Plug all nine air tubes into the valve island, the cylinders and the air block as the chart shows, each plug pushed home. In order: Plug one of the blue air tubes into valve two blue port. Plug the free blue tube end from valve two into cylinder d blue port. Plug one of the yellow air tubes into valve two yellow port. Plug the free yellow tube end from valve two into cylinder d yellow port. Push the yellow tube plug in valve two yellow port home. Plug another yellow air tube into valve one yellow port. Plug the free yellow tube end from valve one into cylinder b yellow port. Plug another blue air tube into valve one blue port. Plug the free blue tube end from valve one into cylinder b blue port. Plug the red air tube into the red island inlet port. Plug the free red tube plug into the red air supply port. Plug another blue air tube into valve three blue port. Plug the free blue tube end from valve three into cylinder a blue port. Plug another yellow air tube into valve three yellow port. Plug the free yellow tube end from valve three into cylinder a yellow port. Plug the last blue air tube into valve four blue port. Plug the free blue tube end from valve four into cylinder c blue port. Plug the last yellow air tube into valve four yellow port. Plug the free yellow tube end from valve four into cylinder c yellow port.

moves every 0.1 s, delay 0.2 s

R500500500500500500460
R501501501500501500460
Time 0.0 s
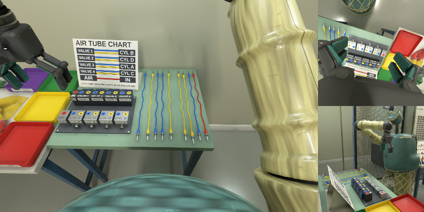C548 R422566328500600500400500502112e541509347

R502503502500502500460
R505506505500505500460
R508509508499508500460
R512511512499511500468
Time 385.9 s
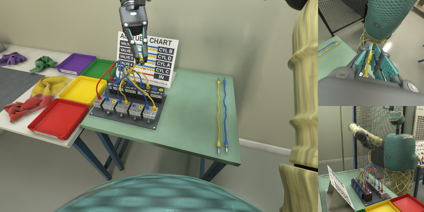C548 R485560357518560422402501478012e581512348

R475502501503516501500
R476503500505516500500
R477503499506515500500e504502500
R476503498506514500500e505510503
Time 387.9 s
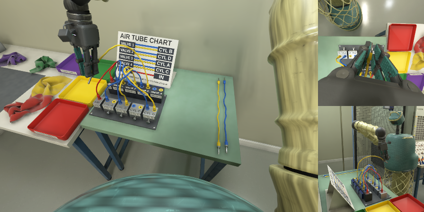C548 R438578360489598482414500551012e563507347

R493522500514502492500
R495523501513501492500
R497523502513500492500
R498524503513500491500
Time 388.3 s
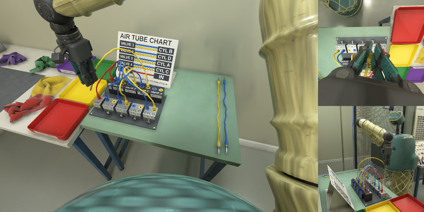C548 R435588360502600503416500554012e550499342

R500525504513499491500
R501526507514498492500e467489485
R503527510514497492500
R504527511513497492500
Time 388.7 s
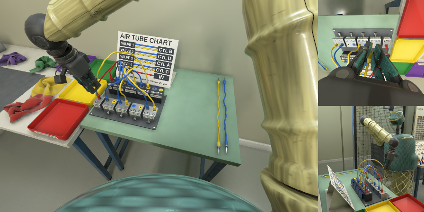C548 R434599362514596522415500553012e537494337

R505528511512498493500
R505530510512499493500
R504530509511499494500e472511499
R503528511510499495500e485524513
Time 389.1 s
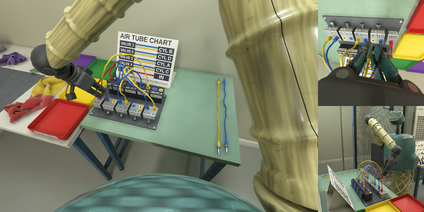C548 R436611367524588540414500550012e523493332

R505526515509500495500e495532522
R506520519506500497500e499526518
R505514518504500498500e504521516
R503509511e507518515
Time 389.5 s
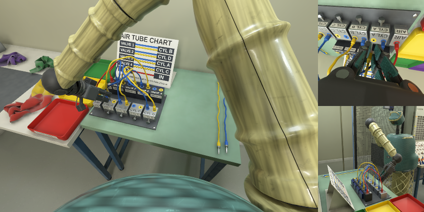C549 R438623373530580552413500550012e515502335

R501508504e506515512
R501505501
R500501500
hold
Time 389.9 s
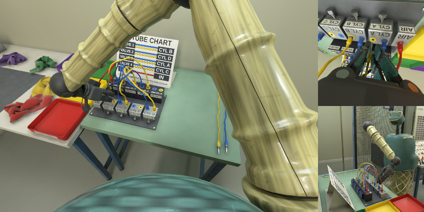C548 R439627377531578554413500550012e517510342

hold
hold
hold
R500500500
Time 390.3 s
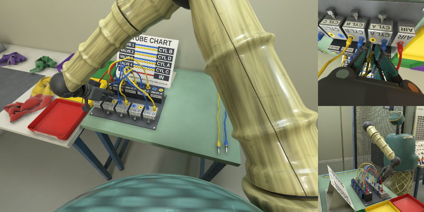C548 R439627377531578554413500550012e517510342

R500503500
R499505499
R499505499
R499504500
R500503501
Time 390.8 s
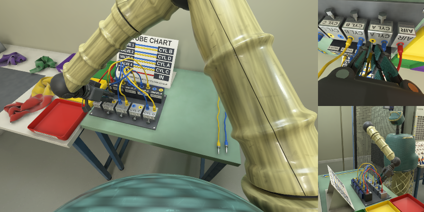C548 R439628377531578554413500550012e517511342

R501503501
R501504500
R500504500
R500504500
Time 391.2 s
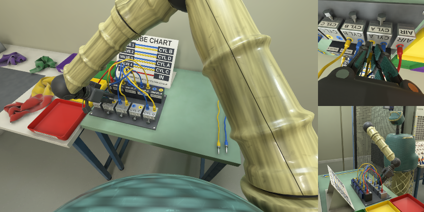C548 R439630377531578554413500550012e516512343

R500504500
R500505499
R500505500
R500505500
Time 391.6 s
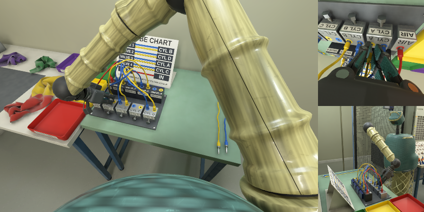C548 R439632377531578554413500550012e516513343

R501505499
R501506499
hold
R500502499499500500500
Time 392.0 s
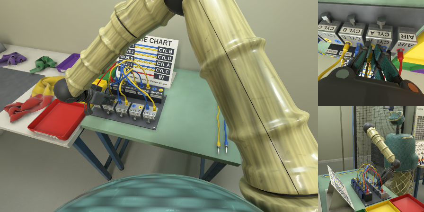C548 R439633377531578555413500550012e515514343

hold
hold
hold
R501501499497500502515
R501501499494500503505
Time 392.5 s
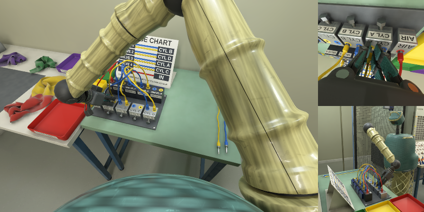C548 R439634377531578555413500550012e515514344

R500499500491500505500
R499498501489500506500
R500498500488500506500
R501498500488500507500
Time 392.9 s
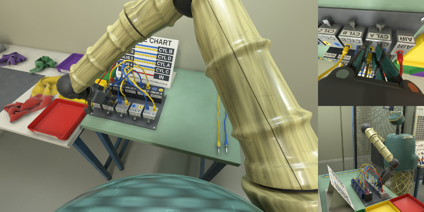C548 R439634376526584547413500550017e520516346

R501498500488500507500
R501497501489500507500
R500498501489500507500
R500498500489500506500
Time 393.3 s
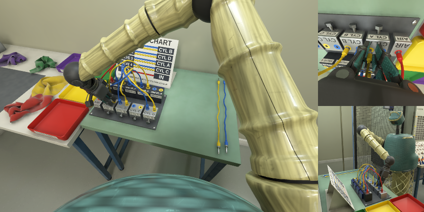C548 R439633377518593531413500550017e532520351

R500499500490500505500
R500499501493500504500
hold
hold
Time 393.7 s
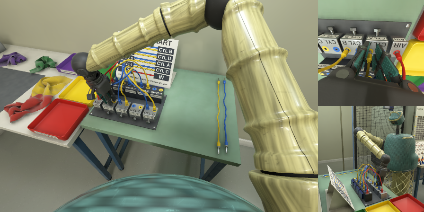C548 R439632377510598516413500550017e542526356

hold
R500499500500500500482
hold
hold
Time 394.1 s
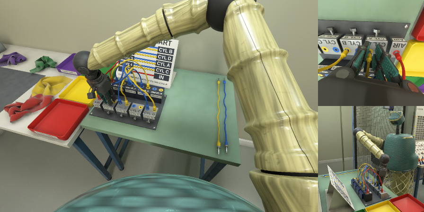C548 R439632377509598515413500550017e544527356

R500500500
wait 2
R500501500
R500502500
R500504499
R500506499
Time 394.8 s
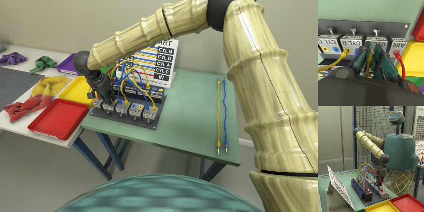C548 R439632377509598515413500550012e543527356

R500507499
R500509499
R500511499
R500512499
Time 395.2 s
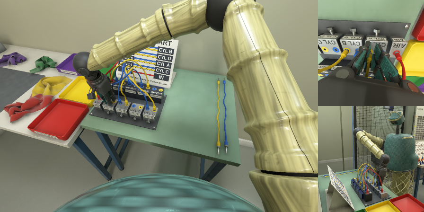C548 R439633377509598516413500550012e543527356

R500512499
R500511499
R500510499
R500510499
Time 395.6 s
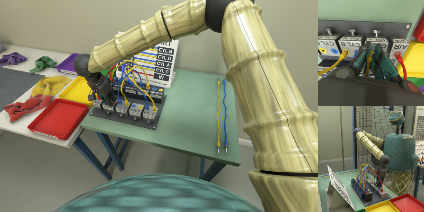C548 R439635377509598516413500550012e543528357

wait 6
R500506499
R500503499
R500499500
R500496500
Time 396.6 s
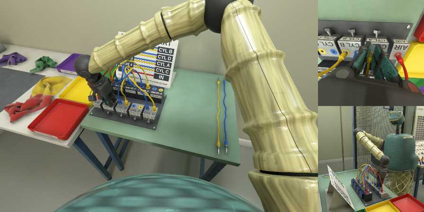C548 R439635377509598516413500550012e542529357

hold
hold
hold
hold
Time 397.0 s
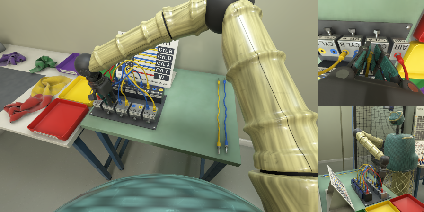C548 R439635377509599515413500550012e543529357

hold
R500497499500500500515
R500497499500500500511
hold
R500501500
hold
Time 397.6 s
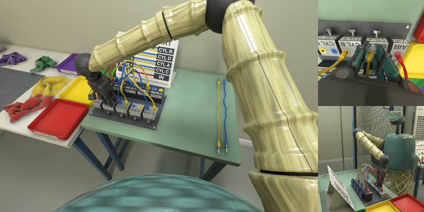C548 R439634377508599515413500550023e543529357

hold
hold
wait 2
R500497498
R499491496
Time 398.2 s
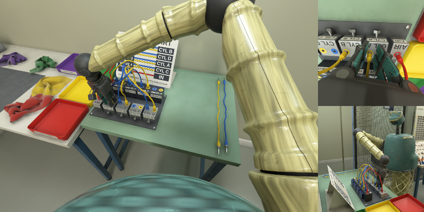C548 R439635377509599515413500550023e543529357

R496483494
R494477490499501501500
R492475482498501501500
R493476475497501501500
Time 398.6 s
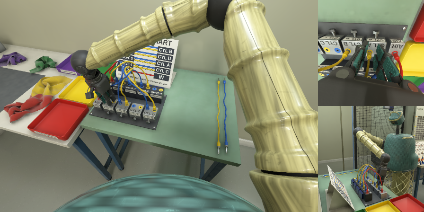C548 R438629375508599515413500550023e543526356

R494482470497501501500
R497487467497503501500
R499491464498504501500
R501491465498506501500
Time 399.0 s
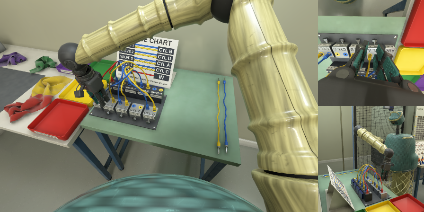C548 R435620364507599511414500552023e544521354

R509492469497509502500
R518492477497511502500
R527493484497512502500
R533493489497512502500
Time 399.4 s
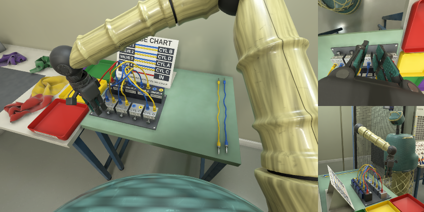C548 R438617349505600507421500561023e546516352

R536496492498512501500
R537499493498512501500
R536499492498512501500
R536498492498512501500
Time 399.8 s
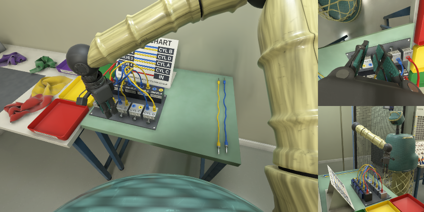C548 R452614345504600504433500574023e559512350

R537499493498512501500e536491490
R537500493499512501500
R537499492499512501500
R538498491499512502500
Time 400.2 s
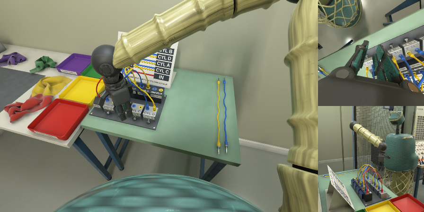C548 R468614341502600501448500585023e575509346

R538497492499512502500
R537497494499512502500
R535498495498513502500
R536499495498514502500
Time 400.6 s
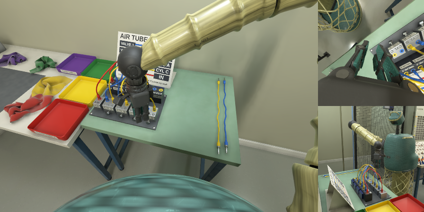C548 R485613338498600500464499593023e593506340

R538499496499513502500
R539498498499513502500
R539499501499513502500
R539500503500513503500
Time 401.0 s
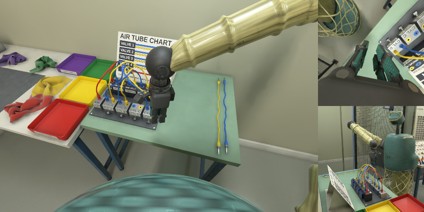C548 R501613336494600499484500599023e612507332

R539501503500512503500
R540500504500512502500
R539499506500513502500
R537499508500513503500e541519467
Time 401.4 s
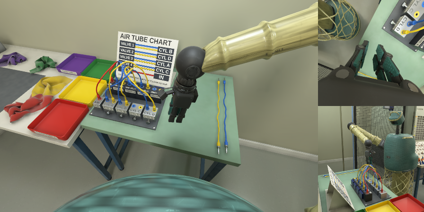C548 R519613337489599500503500600023e633511319

R537499509501512503500
R538498510501512503500
R537499512501512503500
R536501514501512503500
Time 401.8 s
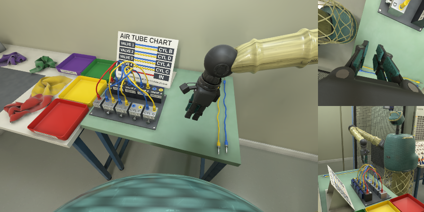C548 R535612341484599503522500598023e651518304

R537503515501513502500
R538503515502514503500
R536501516503514503500
R535500518502513503500
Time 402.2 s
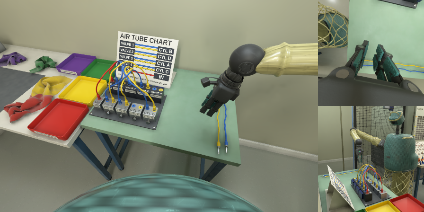C548 R552613347480598508540501591023e666528289

R533500520502514503500e518526474
R532501521503515503500
R531501521504514503500
R528500521504514504500
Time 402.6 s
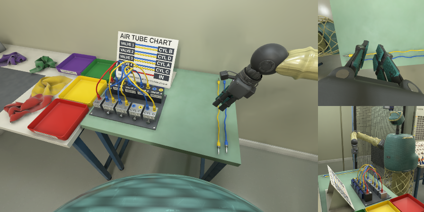C548 R568613355477596516559501581023e675540275

R523500522504515504500
R519500522505515503500
R514501522505514503500
R512503523506514503500
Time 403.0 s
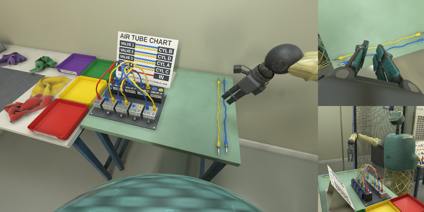C548 R579614365475593527575501566023e680548267

R512504524506514503500
R513504524506514503500
R512504525507513503500
R511506525508513503500
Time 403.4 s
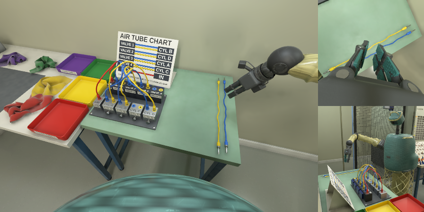C548 R585615375478589539587501549023e681551266

R510508525508514502500
R510508525508514502500
R510509525508513502500
R510510526508513502500
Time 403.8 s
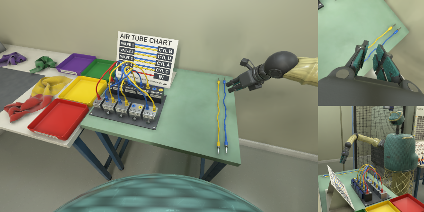C548 R591618386484584552595500530023e680551267

R511510527509513501500
R512510528509513500500
R510511529509513500500
R508513531509512500500
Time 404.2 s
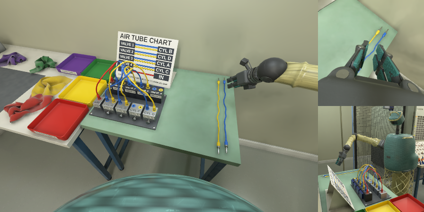C548 R596623398493577564599500510023e679551273

R508514532508512500500
R507515532508511499500e489506530
R507516532507509499500
R508518531506508499500
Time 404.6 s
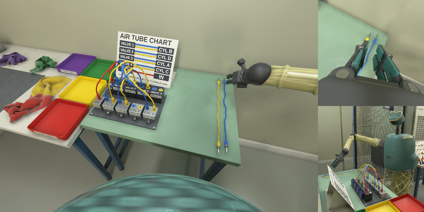C548 R601629411505569573600501492023e675551283

R509519530506507499500
R509520528505506499500
R508519526505505499500
R505517523504505499500
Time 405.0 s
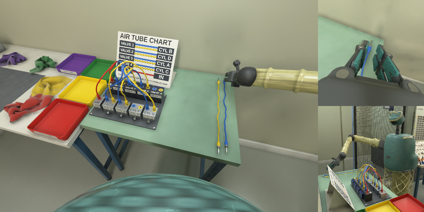C548 R605637425515562577598501480023e670554295

R502512516503503499500
R500507509502502499500
R499503504
hold
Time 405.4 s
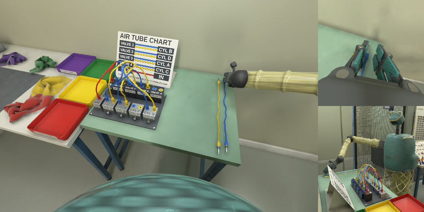C549 R608643433520558579597501475023e665557304

hold
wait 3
R499500500
R498500501
R498501502
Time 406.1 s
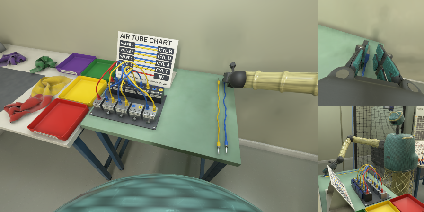C548 R608644434521558579597501474023e665558306

R498502504
R498503504
R497503503
R497504502
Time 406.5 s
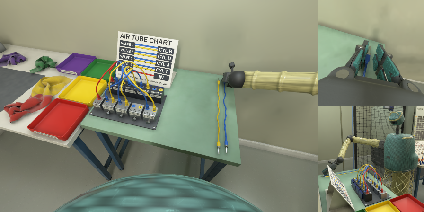C548 R607645436521558579597500474023e664558307

R498504502
R498505502
R498505501
R499505500500500499500
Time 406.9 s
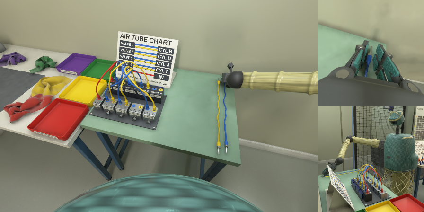C548 R606647437521558579597501474023e663559308

R500504500
R500503500
R499499500
hold
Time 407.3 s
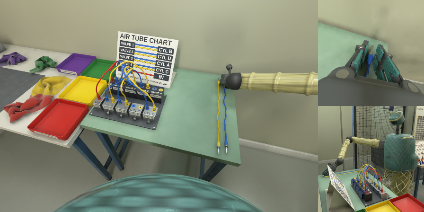C548 R606649437521557579597500474023e662559310

R500500500
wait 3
R500500500500500500476
hold
hold
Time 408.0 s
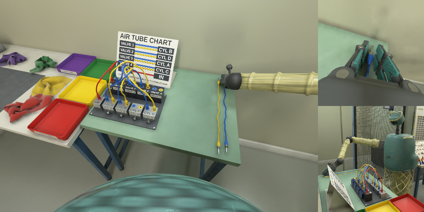C548 R606649437521557579597500474023e662559310

R499499500
hold
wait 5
R499496499
R499493498
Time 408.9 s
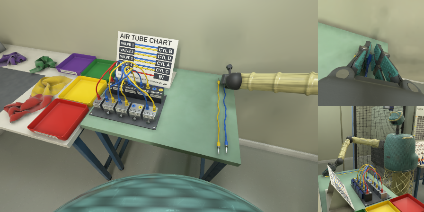C548 R606649437521557579597500474012e662559310

R500489498
R501484498
R500478497
R499473496
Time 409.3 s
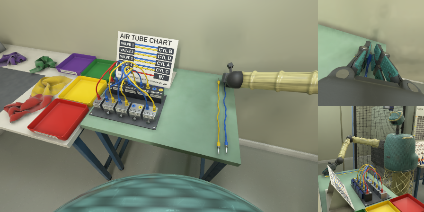C548 R606645436521557579597500474012e663558309

R500470495
R500468494
R498468491
R496470489
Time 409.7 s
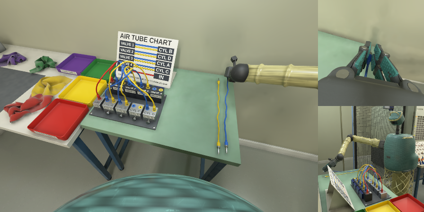C548 R607633434521557579597500474012e665554304

R496470488
R498469487
R497468486
R497468486
